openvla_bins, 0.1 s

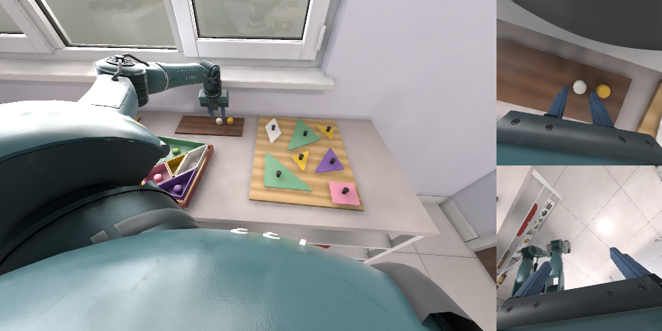R 461 236 84, 0 64 77, 77 49 -41, 110. L -134 -221 797, -1 46 89, 100 1 0, 39. Base. Head 40 50. Camera 526, 0 -64 -77

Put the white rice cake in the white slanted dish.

128 128 128 128 128 128 255 128 128 129 128 128 128 91 128 128 128 128 128
